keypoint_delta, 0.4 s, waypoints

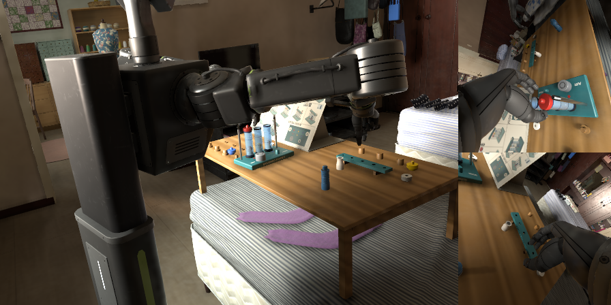R 343 345 1048, 0 100 0, 45 0 89, 28, tips 12 19 105, 20 60 105, 5 60 106, -8 34 55, -18 33 50. L 30 329 1315, 11 97 22, -92 1 39, 44, tips 12 -11 104, 20 -68 105, 5 -68 105, -8 -34 54, -19 -33 48. Base. Camera 698, -3 31 95, 99 10 0

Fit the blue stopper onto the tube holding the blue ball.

R500500500502500504498500496t500500500i500500500m500500500r500500500l500500499 L492475533473504470492503506t500503501i500498501m500498500r500500501l500500501 B500500500
